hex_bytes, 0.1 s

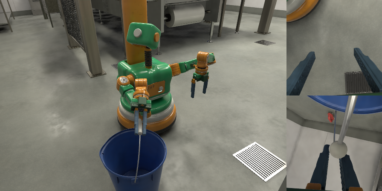R -33 501 562, -3 41 -91, 97 22 7, 18. L 303 604 999, 0 100 0, 88 0 48, 80. Camera 893, -2 52 86, 100 4 0

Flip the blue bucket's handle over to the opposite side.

80879A8097B680089DD0F800800800800800800000
